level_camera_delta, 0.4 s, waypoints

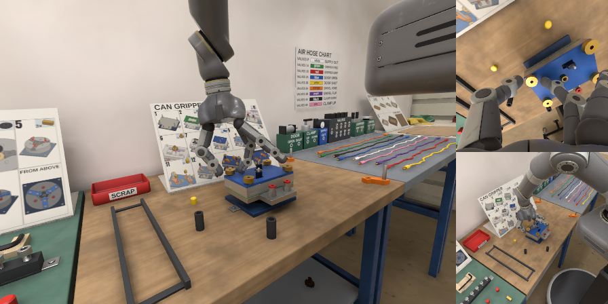R -4 146 491, 9 100 0, 100 -9 -3, 34, tips 0 -30 176, 30 125 157, 0 28 178, -30 124 157. Base. Camera 241, -1 22 98, 100 6 0

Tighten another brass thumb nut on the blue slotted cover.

R500500500500500500489t500505500i500500500m500494500r500499500 B500500500
